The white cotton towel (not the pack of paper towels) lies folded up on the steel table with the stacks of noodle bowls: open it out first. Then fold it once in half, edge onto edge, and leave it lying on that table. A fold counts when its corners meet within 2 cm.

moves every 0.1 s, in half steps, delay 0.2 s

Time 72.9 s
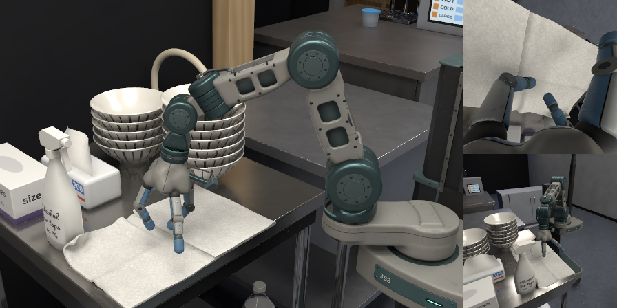C525 R464672526482598495410481461028t500477658i624500638m500524657r376500638e539576520

R537514530500480491500
hold
hold
hold
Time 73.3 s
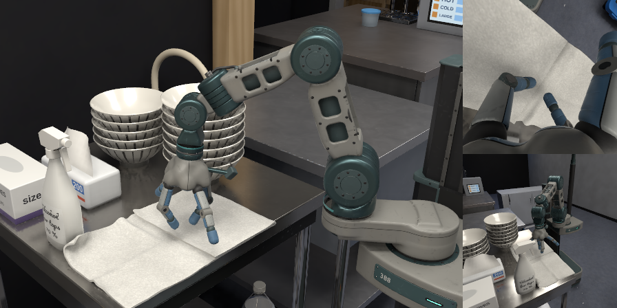C525 R474675533491599493418489445028t500477658i624500638m500524657r376500638e542575525

hold
R501520494509496491500
R501538489514494485500
R501540489512494486500
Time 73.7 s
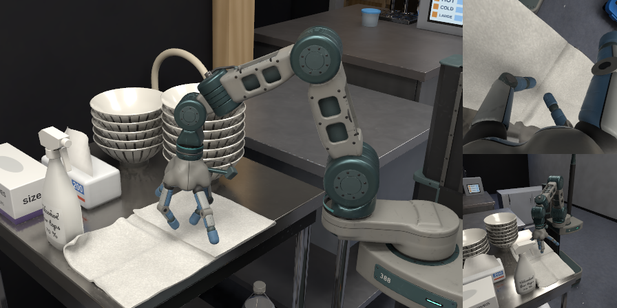C525 R474675533492599494417490444028t500477658i624500638m500524657r376500638e542575525

R502530496
R500520500
R500514500t500505500m500495500
R502506501
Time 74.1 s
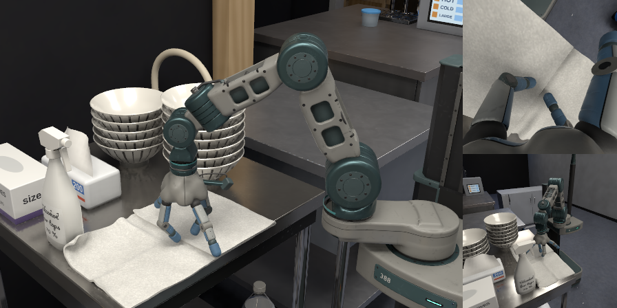C525 R475682532500600500419500441028t500477658i624500638m500524657r376500638e535578523

R505502503t500505500m500495500
R505500503t500505500m500495500
R505500503t500505500m500495500
R504500504t500505500m500495500
